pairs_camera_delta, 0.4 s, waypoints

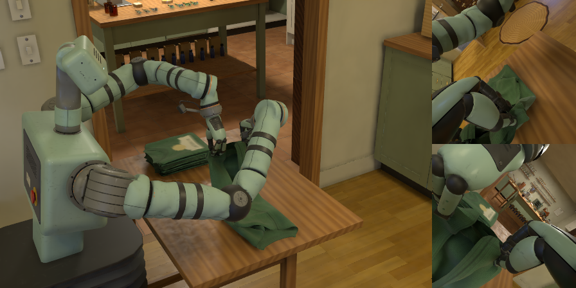R 92 1 1557, -4 78 63, -40 -59 70, 0, tips 10 33 104, 18 39 105, 4 42 105. L -5 27 1516, -10 78 62, -59 -55 59, 0, tips 12 -26 105, 18 -38 104, 3 -40 106. Base. Camera 903, -5 -89 -45

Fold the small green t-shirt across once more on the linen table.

R: position x=+0 y=+0 z=+1 thumb thumb_x=+8 thumb_y=+37 thumb_z=-22 index index_x=-4 index_y=-24 index_z=-15 middle middle_x=+0 middle_y=-14 middle_z=-8 | L: position x=+0 y=+0 z=+1 grip=-1 thumb thumb_x=+6 thumb_y=-41 thumb_z=-23 index index_x=-4 index_y=+23 index_z=-15 middle middle_x=+2 middle_y=+15 middle_z=-9 | base forward=-1 left=-49 turn_left=+0.0
